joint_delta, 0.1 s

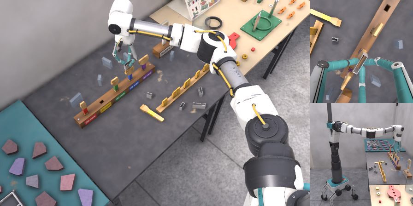R joints 71 73 -62 70 82 -96 35, 509 -689 172, -1 2 -100, 77 -64 -2, 11, tips 0 -14 200, 9 7 198, -8 7 199. Torso joints 370. Base. Camera 307 160 1188, 5 -53 -84, -100 -10 0

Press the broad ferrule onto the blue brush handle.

R499500500501498502501489t500507498i498495499m504495498 B500500500
